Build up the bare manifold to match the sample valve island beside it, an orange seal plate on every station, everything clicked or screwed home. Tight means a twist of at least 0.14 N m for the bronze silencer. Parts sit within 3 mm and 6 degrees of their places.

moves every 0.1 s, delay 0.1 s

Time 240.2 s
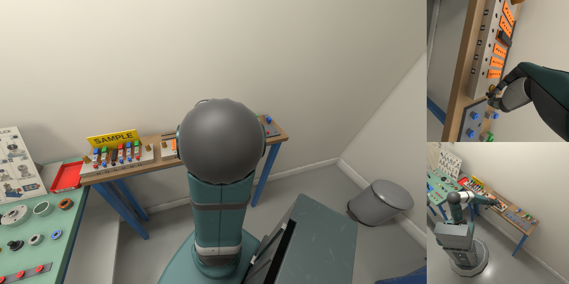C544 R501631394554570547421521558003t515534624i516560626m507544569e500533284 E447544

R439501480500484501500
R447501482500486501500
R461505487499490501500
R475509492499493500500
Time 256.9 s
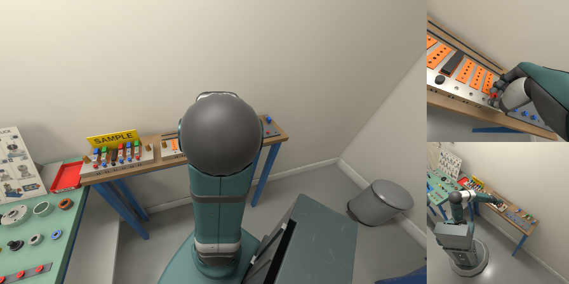C544 R496632393500600501499499600008t515533624i524556625m506557625e500533288 E447544

Rm500498499
Rt500506498
hold
R499501500499500500500
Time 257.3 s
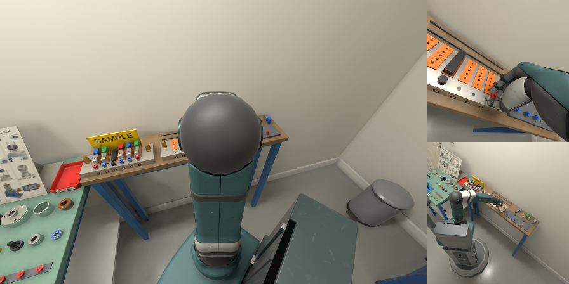C544 R495632393500600501499499600009t515533625i524556626m507557625e500533289 E447544

R499503501498500500500
R499504502496501501500
R500504501
R500504500
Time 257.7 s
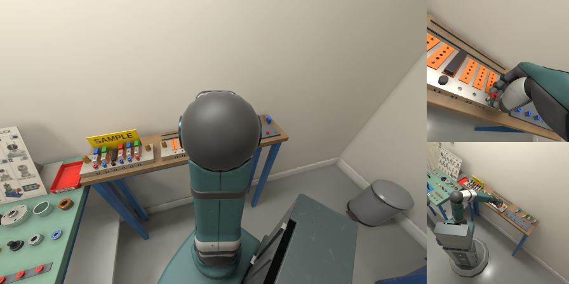C544 R495633393499600498499502600009t515533624i524556626m507557625e500533290 E447544

R500504500
R500504500
hold
hold
